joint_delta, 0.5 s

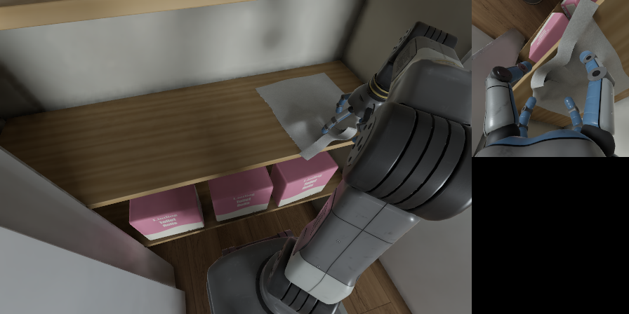R joints 47 11 90 9 71 -50, 310 -263 923, 21 -1 -98, 98 1 21, 76, tips 0 -45 123, 64 0 125, 0 45 123, -45 0 123. Torso joints 32. Camera 10 128 1338, 55 -16 -82, -28 -96 0

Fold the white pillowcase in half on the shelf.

R355755147425654669499i486500499m500500500r500500501
